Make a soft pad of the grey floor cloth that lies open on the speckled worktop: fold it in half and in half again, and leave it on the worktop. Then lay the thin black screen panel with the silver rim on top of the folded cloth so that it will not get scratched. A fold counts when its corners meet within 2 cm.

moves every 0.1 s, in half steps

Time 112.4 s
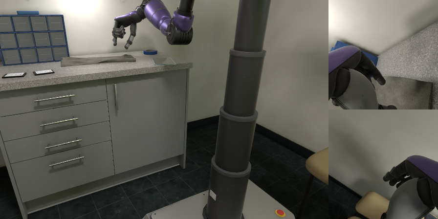C523 R714473561500600500589500546168t526482716i537682718m507683719r478684713l451681680e728446443 L428552681472590468590513458043t526466717i526370719m511424630r483430616l463432604e520525580

L573526562473516488500
L558520549480514490500
L543514535488510491500
L521506517497506492500
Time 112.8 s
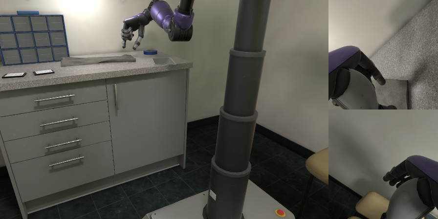C523 R714473561500600500589500546168t526482716i537682718m507683719r478684713l451681680e728446443 L439556690472586457586503449043t526466717i526370719m511424630r483430616l463432604e522522591

hold
hold
hold
hold
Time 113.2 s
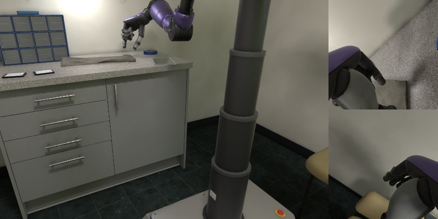C523 R714473561500600500589500546168t526482716i537682718m507683719r478684713l451681680e728446443 L440556691473587458586501448043t526466717i526370719m511424630r483430616l463432604e522522592

hold
L497502500504494499500t500489500i500508500
L494504502510486500500t500485500i500511500
L491504505513480500500i500511500
